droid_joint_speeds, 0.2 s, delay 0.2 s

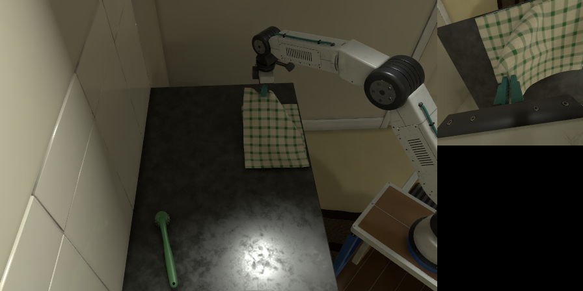R joints 93 42 65 0 73 -49, 191 -772 140, 0 0 -100, 71 71 0, 6. Camera 1033 -153 1096, -44 -46 -77, -69 72 -3

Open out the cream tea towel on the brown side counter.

[-0.06, -0.16, 0.05, 0.00, 0.11, 0.06, 0.97]
